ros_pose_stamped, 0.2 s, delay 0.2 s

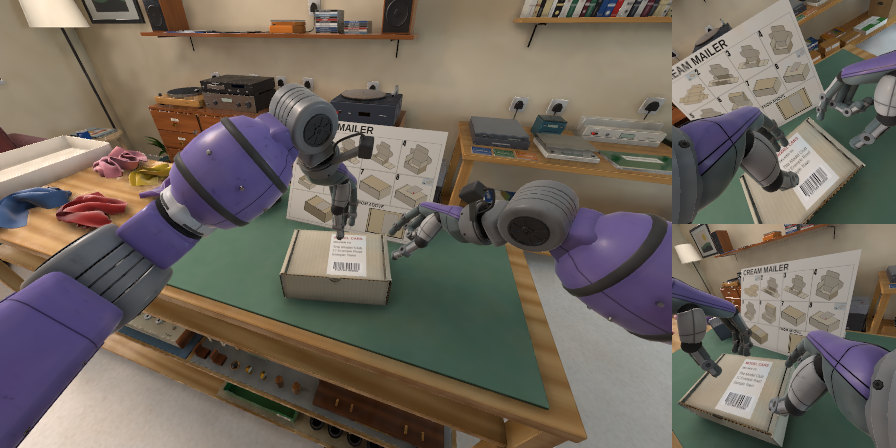R 543 -114 966, 0 67 -74, 99 -8 -7, 34, tips 15 16 124, 13 88 125, 6 44 74, -10 40 66. L 567 -16 988, -25 -6 -97, -93 31 22, 43, tips 15 -18 124, 21 -76 125, 4 -76 125, -12 -74 122. Base. Head 0 38. Camera 183 0 1293, 79 0 -62, 0 -100 0
right_pose: {position: {x: 0.5429, y: -0.1138, z: 0.9664}, orientation: {x: -0.692, y: -0.625, z: -0.242, w: 0.267}}
right_gripper: {position: 0.0343}
right_thumb: {thumb_x: 0.0148, thumb_y: 0.0165, thumb_z: 0.1244}
right_index: {index_x: 0.0133, index_y: 0.0877, index_z: 0.1246}
right_middle: {middle_x: 0.0065, middle_y: 0.0439, middle_z: 0.0738}
right_ring: {ring_x: -0.0098, ring_y: 0.0400, ring_z: 0.0660}
left_pose: {position: {x: 0.5670, y: -0.0161, z: 0.9885}, orientation: {x: 0.585, y: -0.801, z: -0.050, w: 0.117}}
left_gripper: {position: 0.0430}
left_thumb: {thumb_x: 0.0152, thumb_y: -0.0182, thumb_z: 0.1244}
left_index: {index_x: 0.0210, index_y: -0.0762, index_z: 0.1253}
left_middle: {middle_x: 0.0037, middle_y: -0.0763, middle_z: 0.1254}
left_ring: {ring_x: -0.0124, ring_y: -0.0739, ring_z: 0.1221}
base: {forward: 0.0000, left: 0.0000, turn_left: 0.000}
head: {pan: 0.001, tilt: 0.664}

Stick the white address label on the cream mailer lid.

right_pose: {position: {x: 0.4933, y: -0.1727, z: 1.0011}, orientation: {x: -0.607, y: -0.746, z: -0.208, w: 0.176}}
right_gripper: {position: 0.0680}
right_thumb: {thumb_x: 0.0152, thumb_y: -0.0110, thumb_z: 0.1231}
right_index: {index_x: 0.0151, index_y: 0.1038, index_z: 0.1239}
right_middle: {middle_x: 0.0064, middle_y: 0.0439, middle_z: 0.0732}
right_ring: {ring_x: -0.0098, ring_y: 0.0398, ring_z: 0.0659}
left_pose: {position: {x: 0.5095, y: 0.0820, z: 1.0163}, orientation: {x: 0.546, y: -0.833, z: -0.019, w: 0.088}}
left_gripper: {position: 0.0958}
left_thumb: {thumb_x: 0.0151, thumb_y: 0.0104, thumb_z: 0.1241}
left_index: {index_x: 0.0210, index_y: -0.1034, index_z: 0.1250}
left_middle: {middle_x: 0.0037, middle_y: -0.1038, middle_z: 0.1255}
left_ring: {ring_x: -0.0124, ring_y: -0.1016, ring_z: 0.1213}
base: {forward: -0.0002, left: 0.0002, turn_left: 0.000}
head: {pan: -0.001, tilt: 0.664}
